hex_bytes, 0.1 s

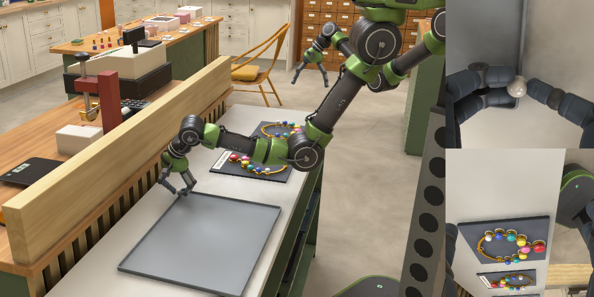R 390 616 2105, -8 97 -25, 95 0 -32, 126, tips 0 -75 146, 12 74 147, -12 74 147. L -143 768 1362, 7 100 -2, -93 7 35, 9, tips 0 14 129, 12 -13 130, -12 -12 131. Base. Camera 1608, 0 41 91, 100 0 0

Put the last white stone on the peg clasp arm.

8008008008008008000008008008008008008008008008007427D77C580180F8BBFFF800800800800800800800800800800800800
